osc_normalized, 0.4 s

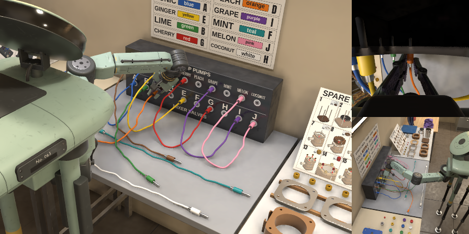R 859 149 86, 22 55 -81, 0 -83 -56, 15. Base. Camera -423 -712 923, 73 43 -52, 53 -85 4

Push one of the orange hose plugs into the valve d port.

[0.060, 0.001, -0.004, 0.000, 0.000, 0.000, 1.00, 0.000, 0.000, 0.000]
